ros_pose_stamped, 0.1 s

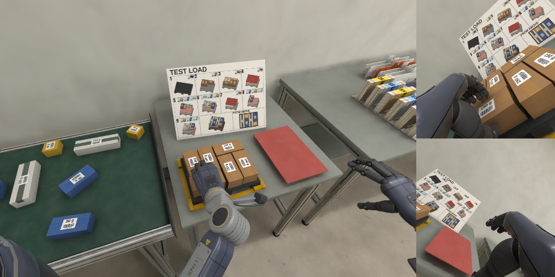R 431 -359 171, 64 30 -71, 64 30 71, 96, tips 15 -12 123, 21 106 124, 4 106 125, -13 107 122, -28 104 102. L 453 50 80, 41 19 -89, -81 -37 -45, 57, tips 15 -11 125, 21 -83 126, 4 -83 125, -12 -83 122, -28 -85 109. Base. Camera 111 8 642, 68 9 -73, 12 -99 0
right_pose: {position: {x: 0.4307, y: -0.3589, z: 0.1710}, orientation: {x: 0.495, y: 0.781, z: 0.323, w: 0.204}}
right_gripper: {position: 0.0960}
right_thumb: {thumb_x: 0.0150, thumb_y: -0.0120, thumb_z: 0.1231}
right_index: {index_x: 0.0211, index_y: 0.1057, index_z: 0.1242}
right_middle: {middle_x: 0.0040, middle_y: 0.1062, middle_z: 0.1253}
right_ring: {ring_x: -0.0125, ring_y: 0.1067, ring_z: 0.1216}
right_little: {little_x: -0.0281, little_y: 0.1044, little_z: 0.1022}
left_pose: {position: {x: 0.4526, y: 0.0498, z: 0.0796}, orientation: {x: -0.817, y: 0.528, z: -0.124, w: 0.196}}
left_gripper: {position: 0.0565}
left_thumb: {thumb_x: 0.0146, thumb_y: -0.0112, thumb_z: 0.1247}
left_index: {index_x: 0.0208, index_y: -0.0826, index_z: 0.1255}
left_middle: {middle_x: 0.0044, middle_y: -0.0829, middle_z: 0.1253}
left_ring: {ring_x: -0.0125, ring_y: -0.0832, ring_z: 0.1218}
left_little: {little_x: -0.0278, little_y: -0.0853, little_z: 0.1093}
base: {forward: 0.0000, left: 0.0000, turn_left: 0.000}

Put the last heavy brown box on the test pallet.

right_pose: {position: {x: 0.4307, y: -0.3587, z: 0.1712}, orientation: {x: 0.495, y: 0.780, z: 0.323, w: 0.205}}
right_thumb: {thumb_x: 0.0149, thumb_y: -0.0119, thumb_z: 0.1231}
right_index: {index_x: 0.0211, index_y: 0.1056, index_z: 0.1242}
right_middle: {middle_x: 0.0039, middle_y: 0.1062, middle_z: 0.1253}
right_ring: {ring_x: -0.0126, ring_y: 0.1067, ring_z: 0.1216}
left_pose: {position: {x: 0.4527, y: 0.0498, z: 0.0797}, orientation: {x: -0.817, y: 0.528, z: -0.124, w: 0.196}}
left_gripper: {position: 0.0561}
left_thumb: {thumb_x: 0.0147, thumb_y: -0.0113, thumb_z: 0.1247}
left_index: {index_x: 0.0207, index_y: -0.0826, index_z: 0.1255}
left_middle: {middle_x: 0.0043, middle_y: -0.0827, middle_z: 0.1253}
left_little: {little_x: -0.0278, little_y: -0.0847, little_z: 0.1094}
